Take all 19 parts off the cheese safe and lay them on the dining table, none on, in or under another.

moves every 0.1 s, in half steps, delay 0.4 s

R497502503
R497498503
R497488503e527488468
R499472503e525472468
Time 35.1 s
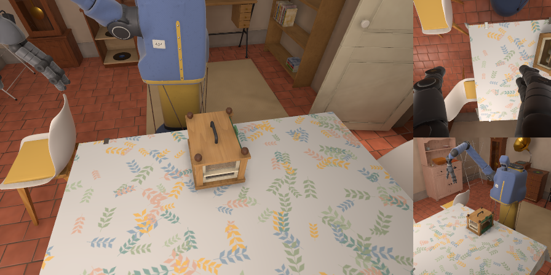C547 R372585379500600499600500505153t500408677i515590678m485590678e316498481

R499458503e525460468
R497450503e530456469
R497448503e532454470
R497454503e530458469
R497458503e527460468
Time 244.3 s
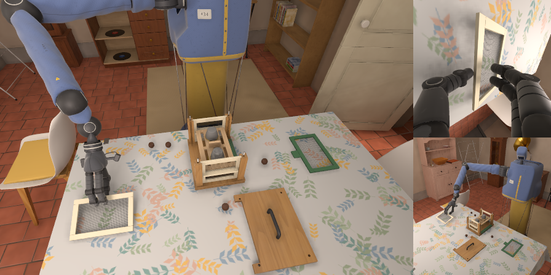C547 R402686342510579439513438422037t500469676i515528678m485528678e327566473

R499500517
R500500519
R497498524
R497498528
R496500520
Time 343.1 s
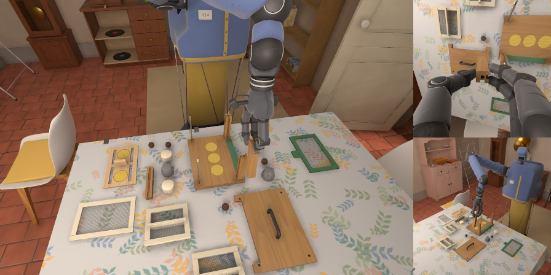C547 R541625354503597475484525595022t500478676i515522678m485522678e440506420

R600554490475498496500e611568484
R598558490475498496500e610572489
R596564491475500494500e611582490
R589572494477500495500
R580580492480500496500
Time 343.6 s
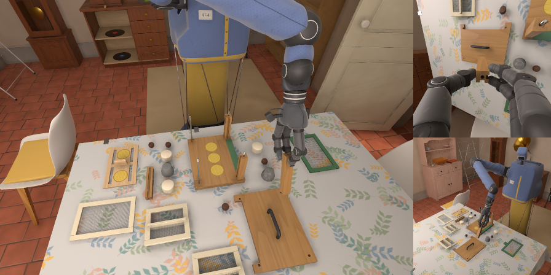C547 R571639349507588454485547587022t500478676i515522678m485522678e465515417

R565584493484500497500
R541580497491500497500
R516566499
R501550502
R496534501497500499500t500505499i500496499m500496499e509566491
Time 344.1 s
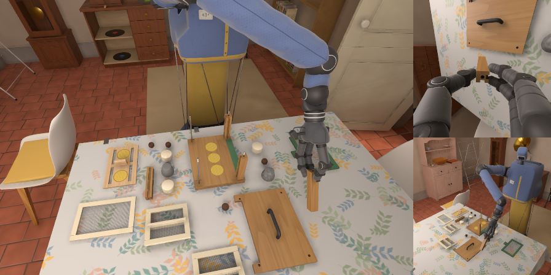C547 R593659347509580441487560579022t500478676i515522678m485522678e489531417

R497520503t500502500i500499500m500499500
R497510503t500499500i500501500m500501500
R496512508t500498500i500502500m500502500
R496520514t500500499i500499500m500499500
R495530516t500499500i500501500m500501500
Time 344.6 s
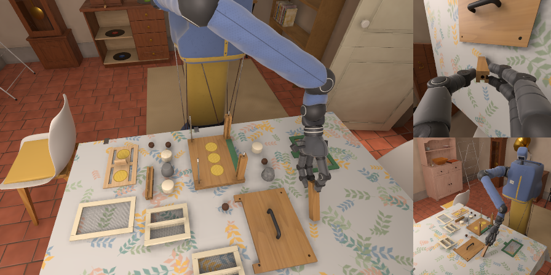C547 R594669346510579439487561578022t500478677i515523678m485522678e492541416

R494538519t500496500i500503500m500503500
R494544521t500485500i500514499m500514499
R496548520t500494500i500505500m500504500
R497548518t500491500i500509500m500509500e504574494
R496540514t500496500i500504500m500504500e495580491
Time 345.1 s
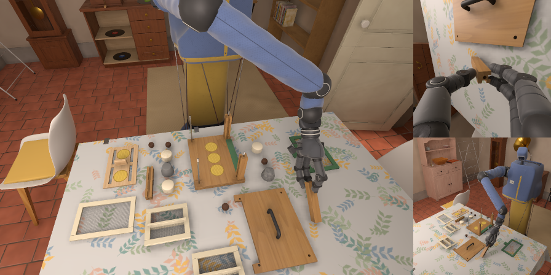C547 R594675349510579439487561578028t500475676i515525678m485525678e493545415

R495526516t500492500i500508500m500508500e491570492
R493508517e499540498
R494502519e504528501
R498498520
R498500520500500500500
